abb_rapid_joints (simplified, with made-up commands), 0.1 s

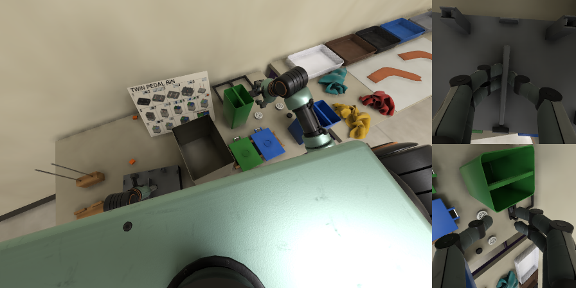R joints 2 33 124 27 -87 18, 520 -330 295, 57 0 -82, 82 0 57, 32, tips 0 -25 146, 12 24 147, -12 24 146. L joints -39 11 128 6 -68 94, 292 266 96, 35 0 -94, -5 -100 -2, 2, tips 0 11 145, 12 -8 146, -12 -8 146. Torso joints 828. Base. Camera 110 -17 807, 40 -11 -91, -27 -96 0
T_ROB_R: MoveAbsJ [2.5,32.7,123.9,26.9,-87.2,17.8], v10, fine, tool0;
T_ROB_R: g_MoveTo 31.6;
T_ROB_R: Set_thumb [0.0,-25.0,145.8];
T_ROB_R: Set_index [11.5,23.7,146.5];
T_ROB_R: Set_middle [-11.5,23.7,146.5];
T_ROB_L: MoveAbsJ [-38.9,10.6,127.8,5.7,-68.0,93.9], v10, fine, tool0;
T_ROB_L: g_MoveTo 2.0;
T_ROB_L: Set_thumb [0.0,10.9,144.6];
T_ROB_L: Set_index [11.5,-8.0,146.4];
T_ROB_L: Set_middle [-11.5,-8.4,146.2];
Set_torso [827.8];
Set_base [0.0,0.0,0.0];

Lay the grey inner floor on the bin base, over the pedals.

T_ROB_R: MoveAbsJ [2.5,32.8,123.9,26.9,-87.1,17.9], v10, fine, tool0;
T_ROB_R: g_MoveTo 31.9;
T_ROB_R: Set_thumb [0.0,-25.9,145.7];
T_ROB_R: Set_index [11.5,23.8,146.5];
T_ROB_R: Set_middle [-11.5,23.8,146.4];
T_ROB_L: MoveAbsJ [-38.9,10.4,127.9,5.6,-68.0,93.7], v10, fine, tool0;
T_ROB_L: g_MoveTo 0.0;
T_ROB_L: Set_thumb [0.0,-9.6,133.6];
T_ROB_L: Set_index [11.5,9.5,137.9];
T_ROB_L: Set_middle [-11.5,8.5,138.2];
Set_base [-0.1,0.1,0.0];
